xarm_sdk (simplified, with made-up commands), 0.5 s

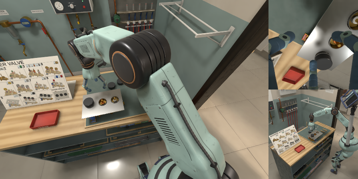R 525 275 163, 1 0 -100, -100 2 -1, 78, tips 0 -47 147, 41 23 147, -40 23 147. Base. Head -17 52. Camera 44 188 669, 59 -18 -78, -30 -96 0
arm.set_servo_cartesian([525.1, 275.4, 163.0, -179.7, 0.0, -91.0])
arm.set_gripper_position(464)
arm.move_thumb(0.0, -46.6, 146.8)
arm.move_index(40.6, 23.4, 146.9)
arm.move_middle(-40.5, 23.5, 146.9)
base.move(0.0, 0.0, 0.0)
head.move(-17.2, 51.6)

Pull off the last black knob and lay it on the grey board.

arm.set_servo_cartesian([453.7, 341.2, 157.8, -180.3, -0.3, -86.4])
arm.set_gripper_position(467)
arm.move_thumb(0.0, -46.9, 146.9)
arm.move_index(41.0, 23.6, 146.9)
arm.move_middle(-41.2, 23.0, 146.9)
base.move(0.0, 0.1, 0.0)
